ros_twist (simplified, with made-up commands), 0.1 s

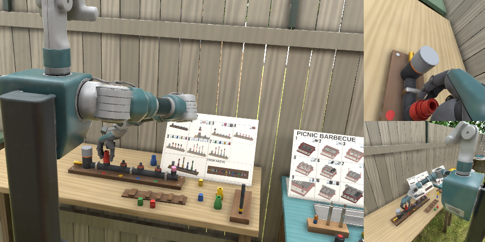R 524 64 83, 0 -1 -100, 41 91 -1, 36, tips 15 21 125, 24 72 125, 7 73 125, -10 41 66, -21 39 60. Base. Camera -869 -568 745, 93 20 -30, 22 -97 5

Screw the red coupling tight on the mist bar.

twist: {linear: {x: 0.005, y: 0.006, z: 0.002}, angular: {x: 0.07, y: -0.05, z: 1.23}}
gripper: {position: 0.036}
thumb: {thumb_x: 0.000, thumb_y: 0.000, thumb_z: 0.000}
index: {index_x: 0.000, index_y: 0.000, index_z: 0.000}
middle: {middle_x: 0.000, middle_y: 0.000, middle_z: 0.000}
ring: {ring_x: 0.000, ring_y: 0.000, ring_z: 0.000}
little: {little_x: 0.000, little_y: 0.000, little_z: 0.000}
cmd_vel: {linear: {x: 0.000, y: 0.000}, angular: {z: 0.00}}
